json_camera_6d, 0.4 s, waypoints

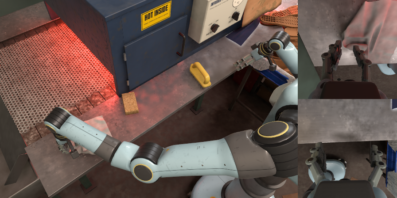R 488 -192 1216, -27 23 93, 79 -50 35, 104. L -312 188 950, -10 52 85, 86 -37 34, 31. Camera 934, 0 -59 -81
{"right": {"position": [0.488, -0.192, 1.216], "rotation": [-0.544, -0.838, 0.044, 0.794, -0.496, 0.352], "gripper": 0.104}, "left": {"position": [-0.312, 0.188, 0.950], "rotation": [-0.492, -0.765, 0.416, 0.865, -0.374, 0.336], "gripper": 0.031}}

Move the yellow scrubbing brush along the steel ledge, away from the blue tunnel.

{"right": {"position": [0.488, -0.192, 1.216], "rotation": [-0.544, -0.838, 0.044, 0.794, -0.496, 0.352], "gripper": 0.104}, "left": {"position": [-0.273, 0.150, 0.918], "rotation": [-0.493, -0.765, 0.415, 0.868, -0.400, 0.293], "gripper": 0.037}}
